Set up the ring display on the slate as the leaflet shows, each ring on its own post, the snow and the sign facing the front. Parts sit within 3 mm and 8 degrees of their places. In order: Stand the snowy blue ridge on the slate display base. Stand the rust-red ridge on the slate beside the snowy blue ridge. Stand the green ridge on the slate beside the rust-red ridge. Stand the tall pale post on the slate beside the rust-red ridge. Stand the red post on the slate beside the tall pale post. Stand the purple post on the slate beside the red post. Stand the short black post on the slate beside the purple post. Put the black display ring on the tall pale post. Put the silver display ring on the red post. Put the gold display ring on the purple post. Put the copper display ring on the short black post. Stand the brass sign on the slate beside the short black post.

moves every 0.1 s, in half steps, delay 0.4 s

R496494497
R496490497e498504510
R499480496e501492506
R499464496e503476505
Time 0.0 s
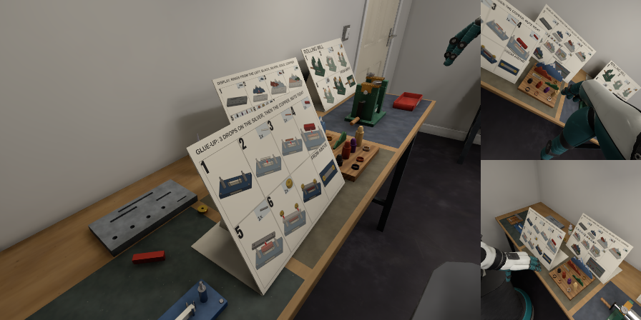C531 R627534398500600500429500570096t515488623i521606624m504606625r487607622l472604602e704536359

R497450493502500500500e506456499
R497440495e508432481
R497436495e507416465
R496444497e506434483
R494450499e504454501
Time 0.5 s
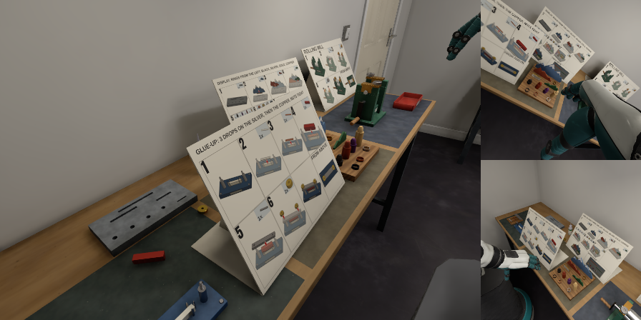C531 R628529397500600500429499570096t515488623i521606624m504606625r487607622l472604602e705529357

R494454501e504460511
R494450501e504452503
R494450499e502448500
R494452499e503456505
R494454499e502460509
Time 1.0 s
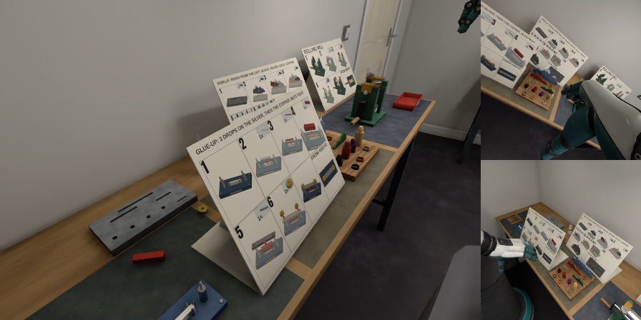C531 R628515397500600501429499570096t515488623i521606624m504606625r487607622l472604602e706510350

R494456501e502460509
R494456501e503460507
R494460501e502470519
R494470501e504496542
R494484501498500500500e502508539
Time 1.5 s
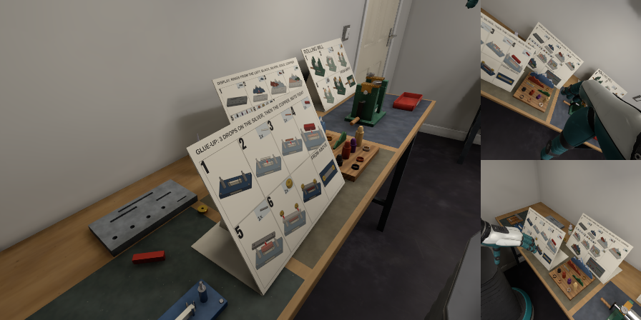C531 R628504397500600501429499570096t515488623i521606624m504606625r487607622l472604602e707496348

Re500508522
hold
R494496499
hold
hold
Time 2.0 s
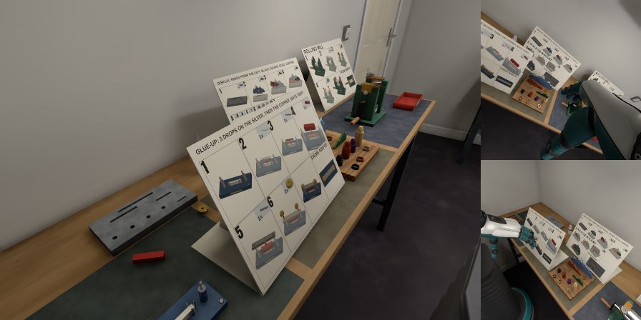C531 R627498398500600500429500570096t515488623i521606624m504606625r487607622l472604602e707492353

R486490520502500500500
R475490542t500505501i500495501m500494500r500494500l500496502
R462504566504498501500t500511501i500488501m500488500r500488500l500491505
R455520583t500513501i500486501m500488500r500488500
R453538592502498500500t500513500i500489500m500488500r500488500l501494503
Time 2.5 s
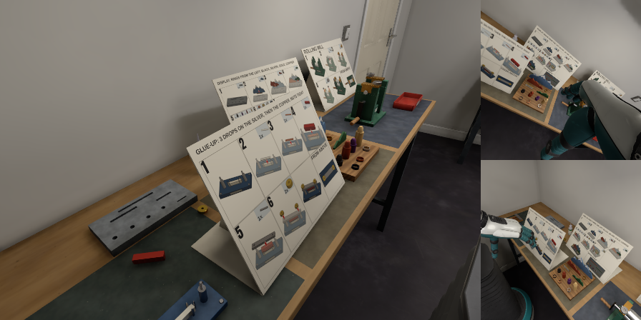C531 R627499398500600500429500570096t515488623i521606624m504606625r487607622l472604602e707492352

R457550591500498498500t500512500i500489500m500488500r500488500l501492503
R463562584501498496500t500512500i500489500m500488500r500488500l501490502
R466570577501498494500t500513500i500489500m500488500r500488500l500489502
R472578570501498494500t500511500i500488500m500488500r500488500l500487500
R477582563500498492500t500510500i500488500m500488500r500488500l500489500
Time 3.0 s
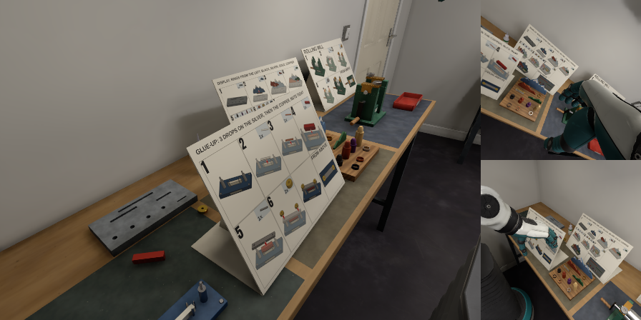C531 R618504417500600501428499569071t515504624i521590626m504591625r488591622l472595607e700484357

R483578552500498492500t500509500i500494500m500493500r500495500l500489500
R488568540500498492500t500502500i500495500m500495500r500495500l500496500
R492552529501498494500t500503500m500497500r500497500l500496500
R496536518501498496500t500502499i500497499m500499499
R496516507t501512497i500493498m500497499l500498500
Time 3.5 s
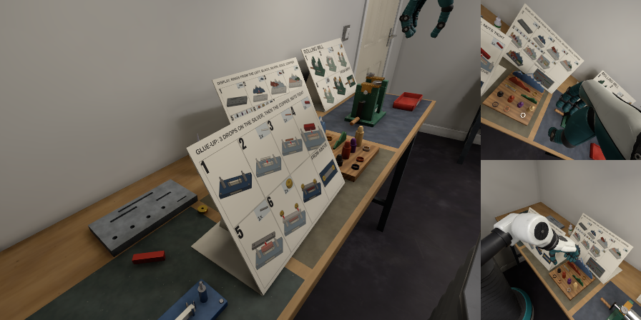C531 R612524436506600500427505568035t515521624i521571626m504572625r488572622l473576609e692486370

Rt500503500i500497500m500499500
R498496498t501509498i500495499m500497499
Rt499495502i500503501m500501501
Rt499496501i500504501
Rm500501501 B500500504
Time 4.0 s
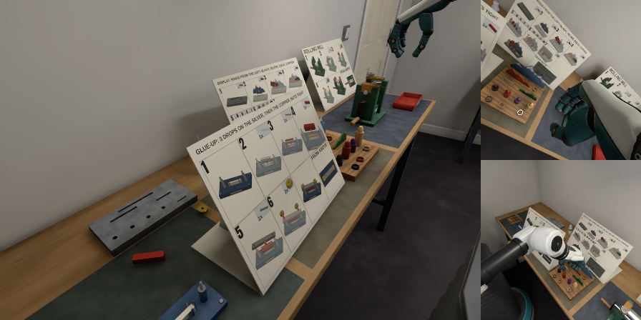C531 R611535442510600499426508567021t516530623i521564624m504567625r488568622l473570609e688488376

Rt500498500 B501499517
R496496497500500498500 B503497534
B505496549
B505496558
B506496563
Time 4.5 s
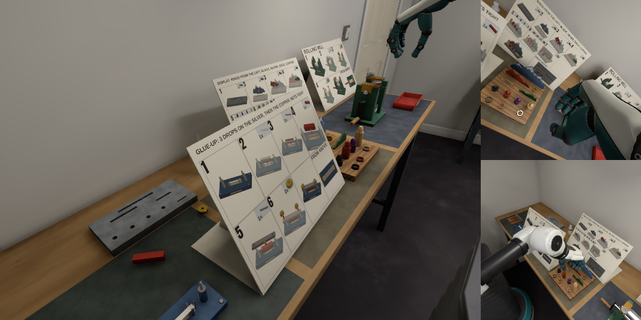C531 R608535442509600500424507565026t515527624i521567626m504567625r488568622l473570609e687489378

B506495562
B505496555
R500496498 B503497543
B502498527
hold
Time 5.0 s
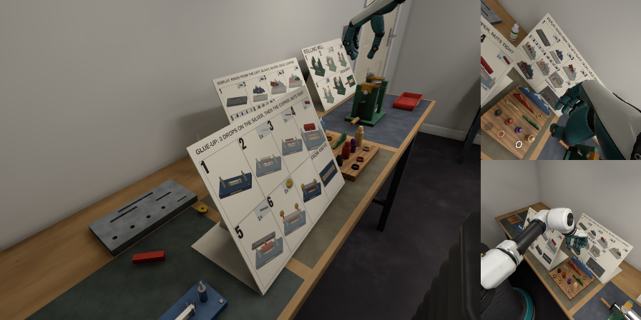C531 R574535442510599502412508548026t515526624i521567626m504567625r488568622l473570609e664487395

hold
hold
hold
hold
R489504516500502502500
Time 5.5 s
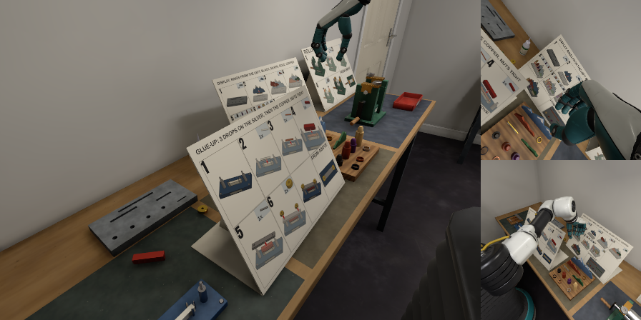C531 R560535439510599503409508540026t515526624i521567626m504567625r488568622l473570609e654488401

R479516534499504506500
R476536548500504508500
R477558554500506508500
R487576554500506508500
R494586548501506506500
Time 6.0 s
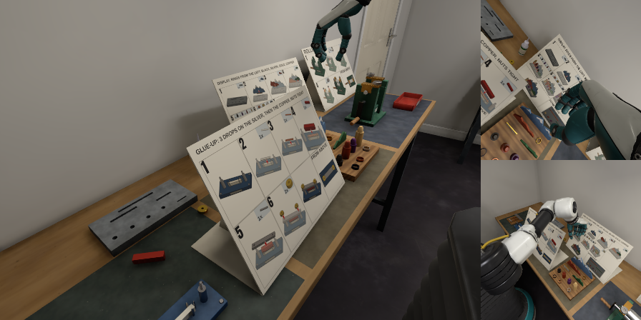C531 R559536442509600503409507541026t515526624i521567626m504567625r488568622l473570609e653487401

R503592537499506506500
R508592530499506504500
R515594526499506504500
R518592522500506502500
R518582514500506502500
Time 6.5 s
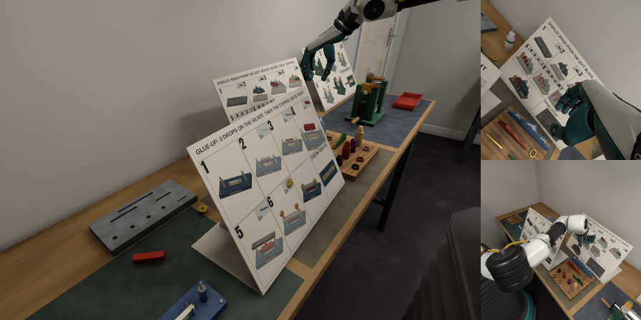C531 R556557456503600501411502545026t515526624i521567626m504567625r488568622l473570609e648496408

R516568509
R513550505
R510532502502502500500
R504514499
hold
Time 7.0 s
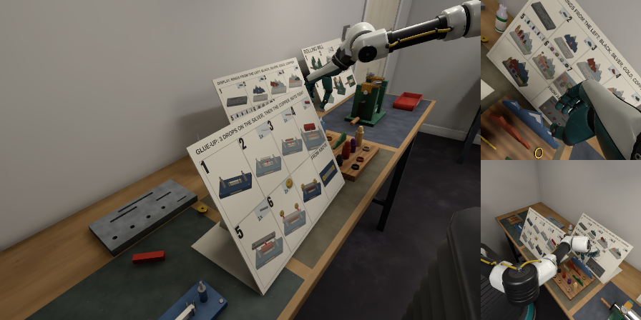C531 R559578461501600500413501549026t515526624i521567626m504567625r488568622l473570609e649510411

R501496496500500500500
hold
hold
hold
hold
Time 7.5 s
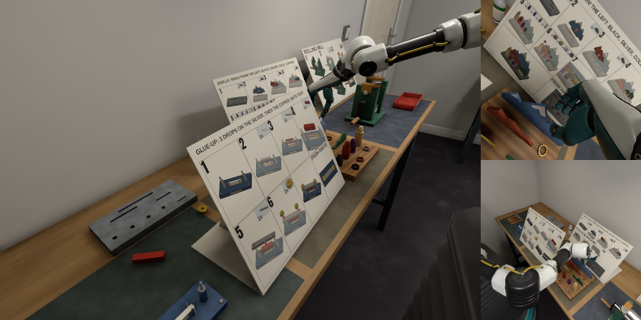C531 R561585463500600500414500550026t515526624i521567626m504567625r488568622l473570609e650515411

R499494494
hold
hold
R501496496
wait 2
R501518494
R499538494
R499546494
R499542496500498500500
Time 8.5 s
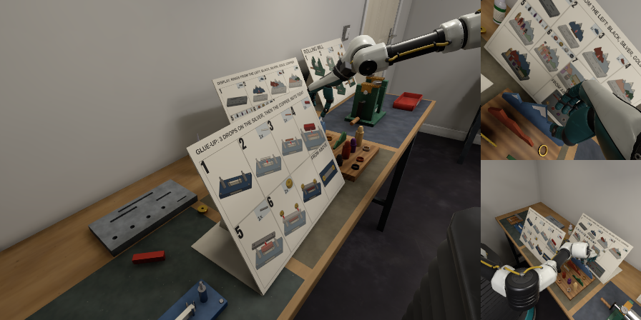C531 R561584462500600500414500550026t515526624i521567626m504567625r488568622l473570609e650515411

R501540496
R500534498
R500530498
R501526496
R501520496
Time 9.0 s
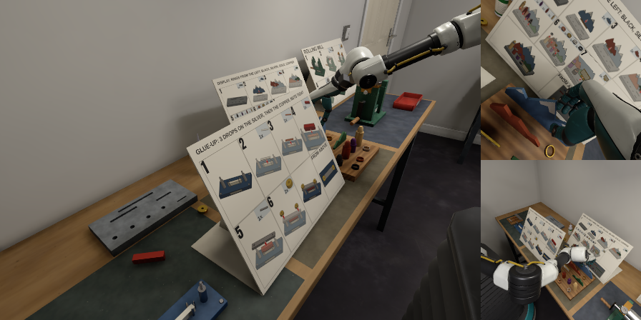C531 R561593461500600500413500550026t515526624i521567626m504567625r488568622l473570609e646512412

R501516496
R501506496
hold
hold
Rt500504500i500493500m500495500r500495500l500495500
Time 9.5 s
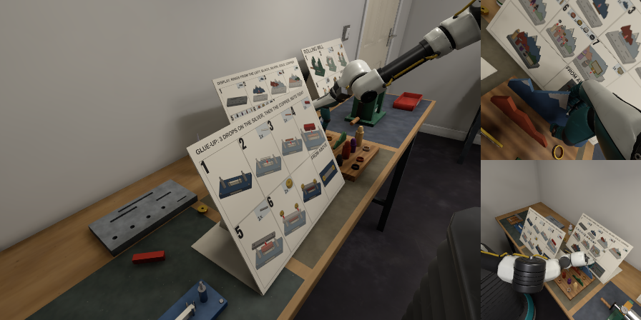C531 R561602462500600500413501549026t515526624i521567626m504567625r488568622l473570609e640510413

hold
Rt500504500i500493499m500495499r500495500l500495500
Rt500504500i500493499m500494499r500495500l500495500
Ri500494500m500495500r500495500l500495500
Rt500504500r500495500l500494500
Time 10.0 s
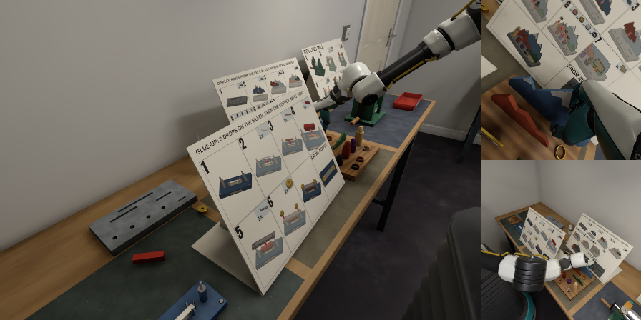C531 R561603462500600500413500549021t515528624i521564626m504565626r488566622l472568609e639510413

Rt500504500i500495500m500496500r500494500l500494500
R501498496t500504500i500495500m500495500r500495500l500494500
Rt500499500i500499499m500495500r500494500l500494500
R501494496t500499500i500499499m500495500
R501488496t500507498i500494498m500500499r500494500l500495500
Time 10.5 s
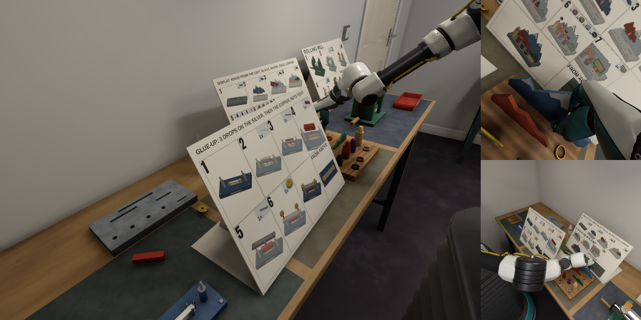C531 R561603462500600500413500549007t515534624i521555626m504557625r488557622l472558609e639510413

R499482496t501515496i499491498m500500499
R501480496t502520493i499489496m500499498
R501480496t501517494i499488495
R501482494t501517494i499486495m500497499r501496498l501499500
R501484494
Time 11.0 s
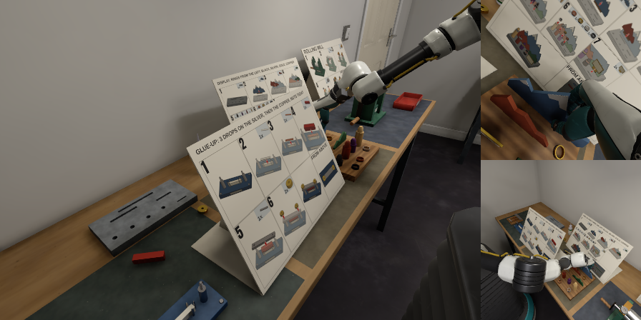C531 R561601462500600500413500549003t516535624i521554626m504552624r487549622l472551610e640510413

R501488496
Rt500517494
hold
hold
R492474490498502502500
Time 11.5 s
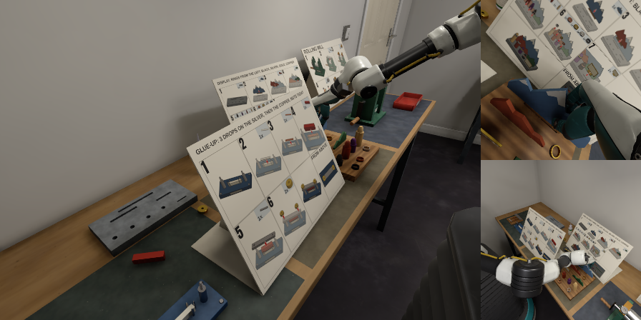C531 R561598462500600500413500549001t516536624i522553627m504551624r488548622l473549610e643511413

R483450484495504503500
R469424473491508506500
R460412467488512508500
R453406462486516507500
R451404461484520509500
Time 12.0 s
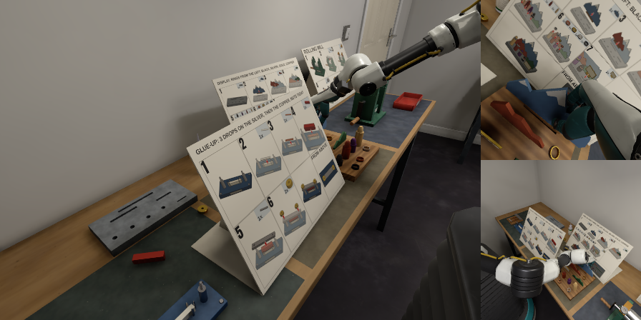C531 R560595461500600499414500550001t516536624i522553626m504551624r488548622l473549610e643510413

R453402462484526509500
R456404467484528511500
R463414472486526509500
R467424479488524510500
R476444485492518509500
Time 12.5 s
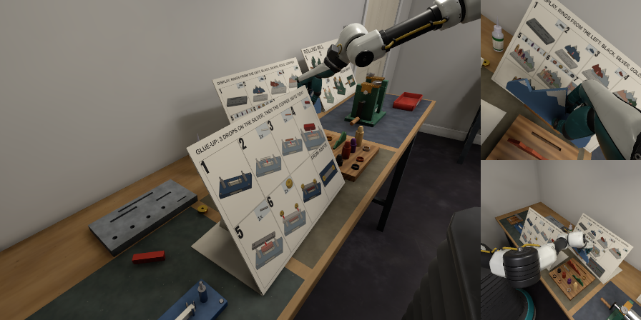C531 R548573453491599488421501562001t516536624i522553626m504551624r488548622l473549610e641499410

R486462489494512507500
R495480493497506504500
R499490496
hold
hold
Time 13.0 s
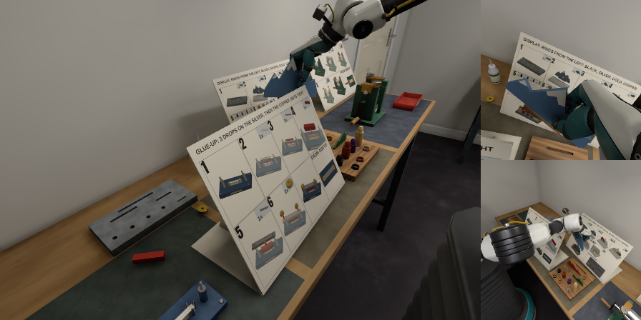C531 R539555447480596481435502576001t516536624i522553626m504551624r488548622l473549610e636484405

hold
B502501504
B507502514
B515504528
B523506541
B530508554
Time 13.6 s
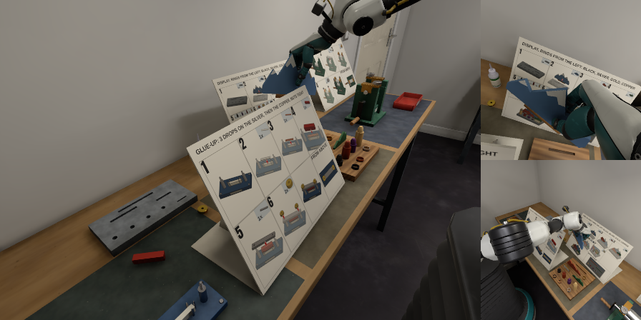C531 R538553447479596480437502577001t516536624i522553626m504551624r488548622l473549610e634482404

B534510563
B537511569
B538511571
B537511571
B535511566
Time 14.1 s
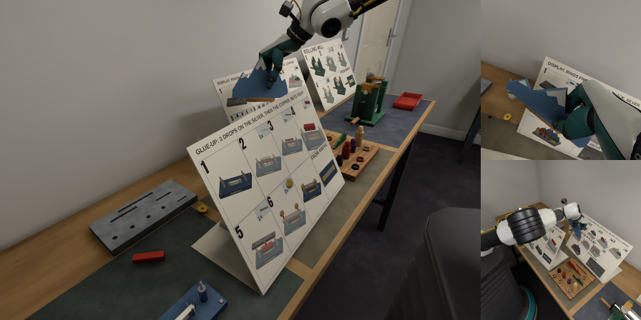C531 R505553437482596477426502567001t516536624i522553626m504551624r488548622l473549610e600482409

R507494497 B531510559
B526507548
Rt499517494i498486494 B519505536
B512503522
hold
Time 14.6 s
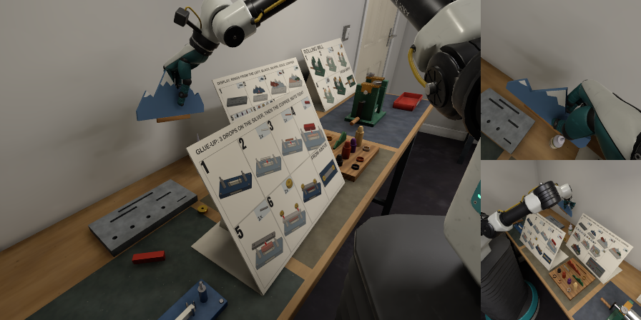C531 R453553411488596474412502548001t516536624i522553626m504551624r488548622l473549610e560482407

hold
hold
hold
hold
hold
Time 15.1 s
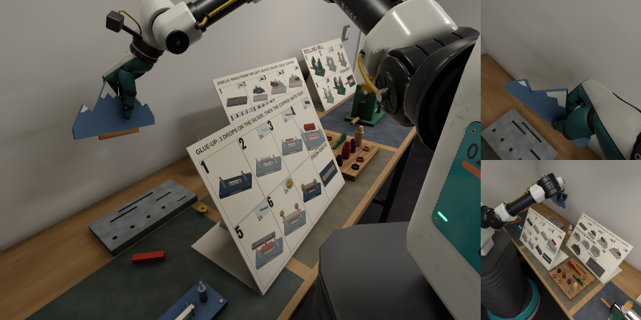C531 R431553393491596473407502537001t516536624i522552626m504551624r488548622l473549610e538483403

hold
hold
hold
R498516500502504498500
R491538502503508495500
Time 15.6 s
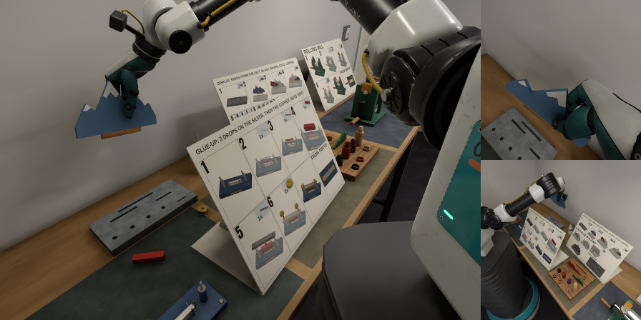C531 R432553394491596473407502537001t516536624i522552626m504551624r488548622l473549610e537482402

R486566499506512489500
R483580494507514487500
R486592489507512485500
R491594484505510487500
R496590479502508488500
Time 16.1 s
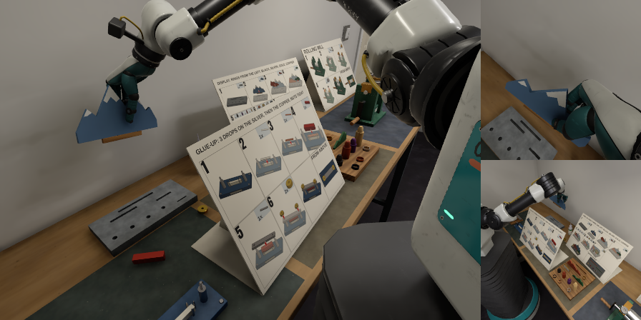C531 R431557394492596474408503540001t516536624i522552626m504551624r488548622l473549610e535482401

R500584480502506490500
R503570484501504494500
R504556491501502496500
R503540495
R503528496
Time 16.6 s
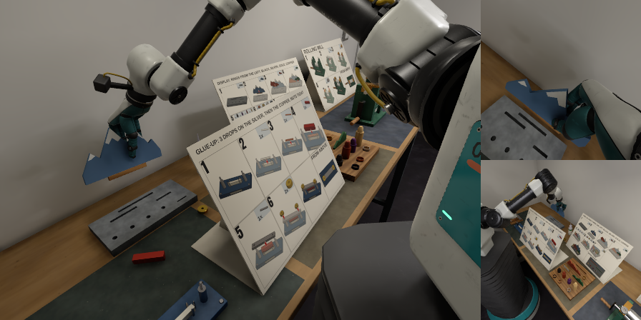C531 R428583391503598478414514549001t516536624i522552626m504551624r488548622l473549610e514486391

R502514498
hold
hold
hold
R503498496
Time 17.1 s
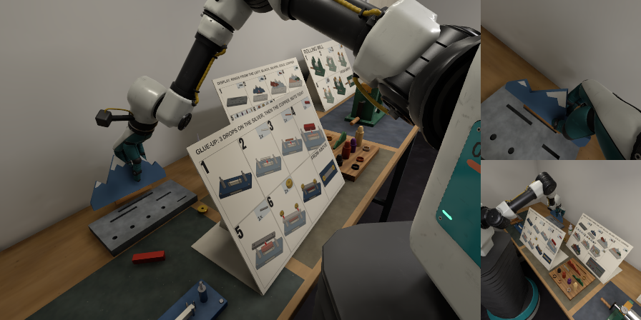C531 R428596390506598479415516550001t516536624i522552626m504551624r488548622l473549610e509491390

R501502494
R499504494502500498500
R499504494502502498500
R501504496
R503506496
R502504498500500500500
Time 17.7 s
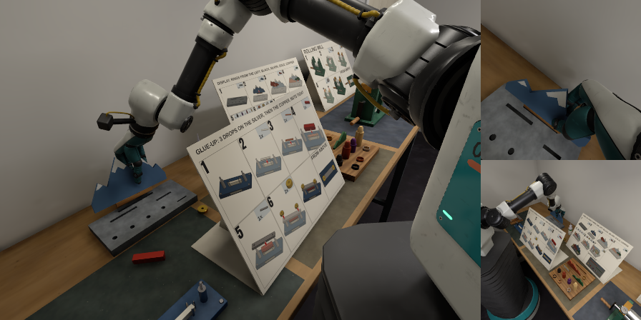C531 R428597390506598479415516550001t516536624i522552626m504551624r488548622l473549610e508492390

R502502498
R500500500
R500498500
R502496500504500503500
R509496496509500508500
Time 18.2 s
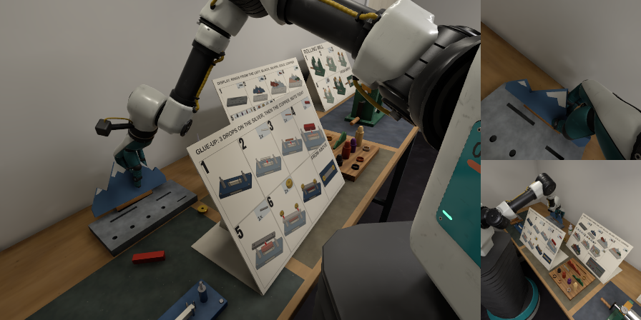C531 R428599389506598480416516551001t516536624i522552626m504551624r488548622l473549610e506493388

R514498493511502515500
R514498493515502517500
R512498492515500515500
R508498489514500509500
R506500489513500505500
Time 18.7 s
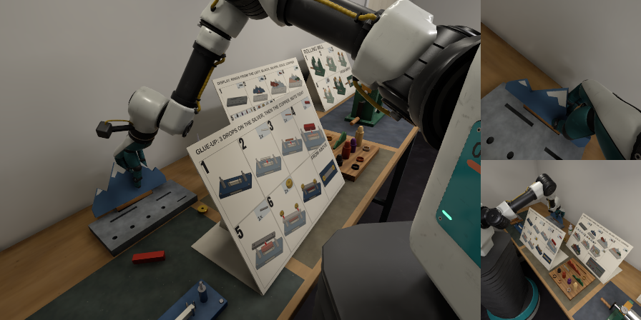C531 R428600389504598483415513552001t516536624i522552626m504551624r488548622l473549610e507494390

R504502491
R501502496
R500502498
R502502498
R502502498
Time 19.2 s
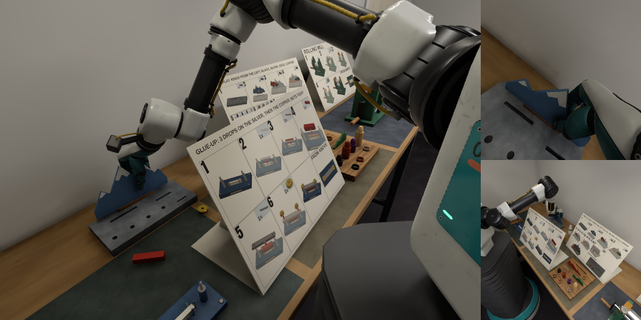C531 R429600388494600496415497553001t516536624i522552626m504551624r488548622l473549610e509495392

R502502498
hold
hold
Rt499515495i498489496
Rt500506498i499495498m500499500r500499499
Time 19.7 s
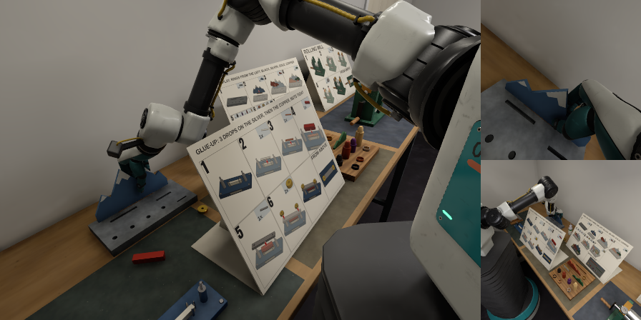C531 R429602388494600496415497553001t516536624i522552626m504551624r488548622l473549610e508496392

Rt500499500i500501500m500501500r500501500l500501500
Rt500497500i501503500m500503500r500503500l500503500
Rt500496500i501505500m500505500r500504500l500505500
Rt500488499i501516499m500513500r500518501l499519500
Rt500491500i499514499m500513501r500514500l499519500
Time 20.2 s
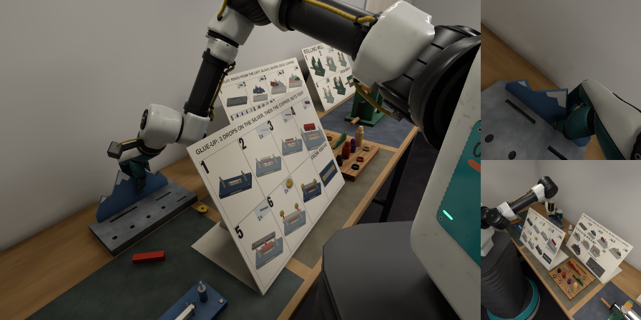C531 R429602388494600496415497553002t515535624i521553626m504551624r487548622l473549610e508496392

Rt500496500i499509499l500513500
Ri499501500r500505499l501505499
hold
hold
R503492496
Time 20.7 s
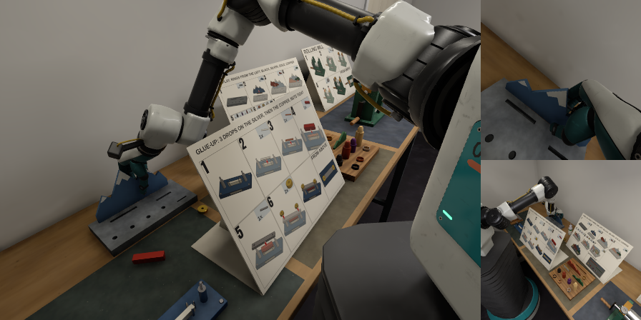C531 R429602388494600496415497553024t515525624i522566626m504563624r487563623l472565610e508496392

R503486496
R502470498
R502452498
R502442498
R502440498
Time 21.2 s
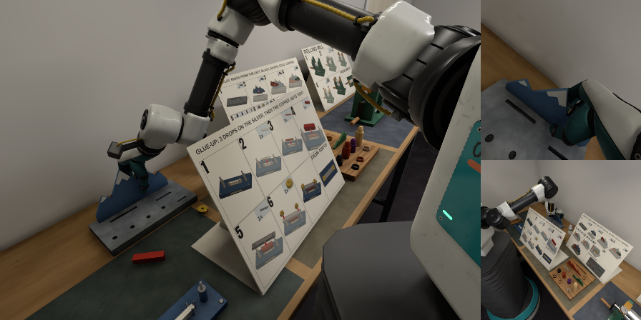C531 R429602388494600496415497553026t515526624i521567625m504567625r487568622l473570609e508496392

R502440498
R500440498
R502460498
R503480496
hold
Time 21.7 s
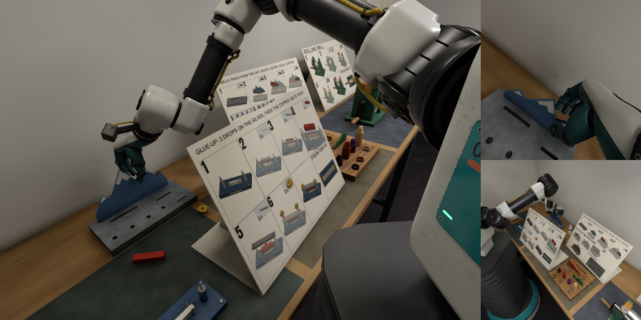C531 R429591388494600496415497553026t515526624i521567625m504567625r487568622l473570609e513491394

hold
R503472495500498500500
R504446491500494500500t500504500i500496500m500496500r500496500l500496500
R508416481502488502500t500506499i499497499m500499500
R511404476504486503500t500504500i500497500m500497500
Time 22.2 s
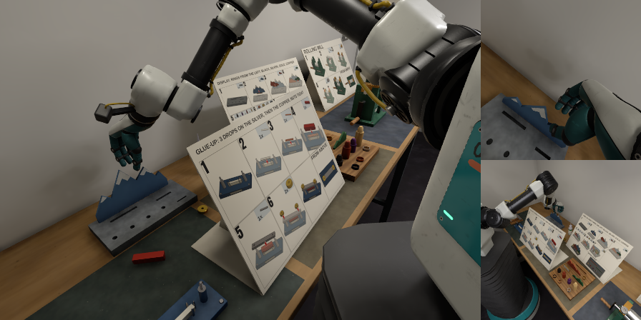C531 R429584388494600496415497553026t515526624i521567625m504567625r487568622l473570609e517487394

R504402478503490505500t500506499i500497500
R496414487503498507500t499498500i500501500m501500500
R493434496502506509500t500505498i500497499m500498499
R493454503503508507500t500498501i500501500m500499500
R495476503501506504500
